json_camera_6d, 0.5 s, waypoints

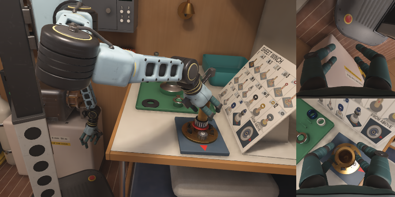R 194 36 734, 47 51 72, 60 42 -69, 52, tips 19 -34 131, 19 34 131, -19 31 133, -19 -33 133. L -364 276 1346, -23 89 39, -59 19 -79, 46, tips 19 31 131, 19 -31 131, -19 -31 131, -19 31 131. Base. Camera 1358, 5 -88 -47
{"right": {"position": [0.194, 0.036, 0.734], "rotation": [0.649, -0.753, 0.106, 0.595, 0.416, -0.687], "gripper": 0.052, "thumb": [0.019, -0.034, 0.131], "index": [0.019, 0.034, 0.131], "middle": [-0.019, 0.031, 0.133], "ring": [-0.019, -0.033, 0.133]}, "left": {"position": [-0.364, 0.276, 1.346], "rotation": [0.776, 0.412, -0.478, -0.586, 0.189, -0.788], "gripper": 0.046, "thumb": [0.019, 0.031, 0.131], "index": [0.019, -0.031, 0.131], "middle": [-0.019, -0.031, 0.131], "ring": [-0.019, 0.031, 0.131]}, "base": [0.000, 0.000, 0.000]}

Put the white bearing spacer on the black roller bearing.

{"right": {"position": [0.222, -0.065, 0.752], "rotation": [0.745, -0.664, 0.061, 0.461, 0.447, -0.767], "gripper": 0.050, "thumb": [0.019, -0.034, 0.131], "index": [0.019, 0.034, 0.131], "middle": [-0.019, 0.034, 0.131], "ring": [-0.019, -0.033, 0.131]}, "left": {"position": [-0.364, 0.276, 1.346], "rotation": [0.776, 0.411, -0.479, -0.586, 0.189, -0.788], "gripper": 0.047, "thumb": [0.019, 0.031, 0.131], "index": [0.019, -0.031, 0.132], "middle": [-0.019, -0.031, 0.132], "ring": [-0.019, 0.032, 0.132]}, "base": [0.000, 0.000, 0.000]}
